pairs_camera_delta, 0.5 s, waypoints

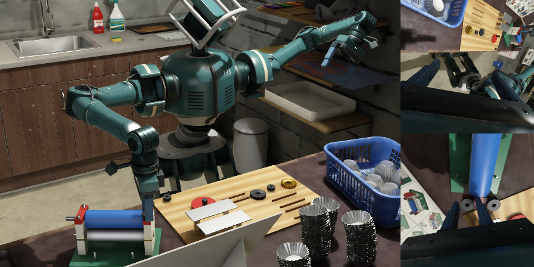R -137 205 1239, 0 91 42, -27 -40 88, 34. L 478 -217 1688, -51 86 1, -72 -42 -55, 110. Base. Camera 851, 0 -91 -42

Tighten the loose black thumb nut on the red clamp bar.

R: position x=-1 y=-2 z=+0 rotation rx=-0.3 ry=-59.0 rz=-26.9 | L: position x=+0 y=+0 z=+0 | base forward=+0 left=+0 turn_left=+0.0
